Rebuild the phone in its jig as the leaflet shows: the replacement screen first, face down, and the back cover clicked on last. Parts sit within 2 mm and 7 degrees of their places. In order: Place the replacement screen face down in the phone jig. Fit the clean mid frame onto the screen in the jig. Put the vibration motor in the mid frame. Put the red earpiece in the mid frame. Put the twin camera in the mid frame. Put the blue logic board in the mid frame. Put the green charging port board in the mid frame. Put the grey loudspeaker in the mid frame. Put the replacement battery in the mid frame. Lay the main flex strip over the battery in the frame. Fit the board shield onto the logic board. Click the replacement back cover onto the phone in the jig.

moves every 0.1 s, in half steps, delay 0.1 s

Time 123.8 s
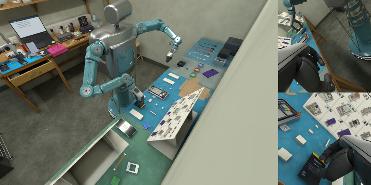C547 R495697412501600499577499437028t515525625i521567626m504568626e406659405 L574694543500600500564500577014t517474607i517433608m507457574e548623609

Rt500482500i500520500m500519500
Rt500482500i500518500m500519500
Rt500484500i500516500m500516500
hold
Ri500504499
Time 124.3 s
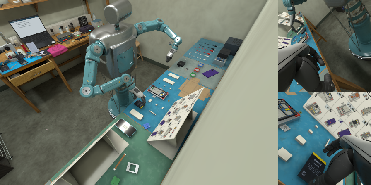C547 R495697412501600499577499437085t515497625i521597626m504597626e406659405 L574694543500600500564500577014t517474607i517433608m507457574e548623609

hold
hold
R500516500
R500532500498498499500
R500534500
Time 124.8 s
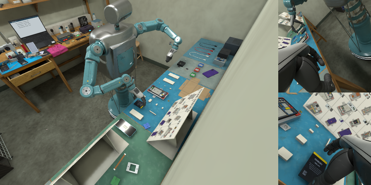C547 R495700412501600499578499437089t515495625i521599625m504599626e406660405 L574694543500600500564500577014t517474607i517433608m507457574e548623609

R498524499
hold
hold
R500500500
Rt500503499i500494500m500496499
hold
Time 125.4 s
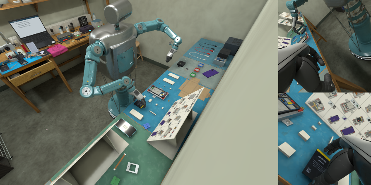C547 R494704412501600499578498437089t515495625i521599625m504599626e404661406 L574694543500600500564500577014t517474607i517433608m507457574e548623609

Rt500504500i500495500m500495500
Rt500505500i500494500m500494500
Rt500506500i500494500
Ri500494500m500495500
Rt500505500i500494500m500495500
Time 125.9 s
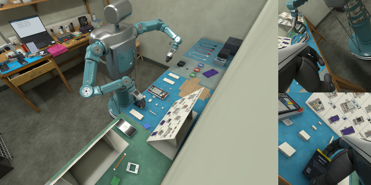C547 R494704412501600499578498437071t515503624i521588625m504590625e404661406 L574694543500600500564500577014t517474607i517433608m507457574e548623609

Rt500505500i500494500m500495500
Rt500501500i500495500m500499500
Rt500503500i500498500
Rt500507500i500497500m500499500
hold
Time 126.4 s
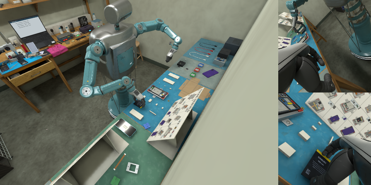C547 R494704412501600499578498437064t515506624i521583625m504587625e404661406 L574694543500600500564500577014t517474607i517433608m507457574e548623609

hold
hold
R503500499
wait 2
R500498500
hold
R500498500
hold
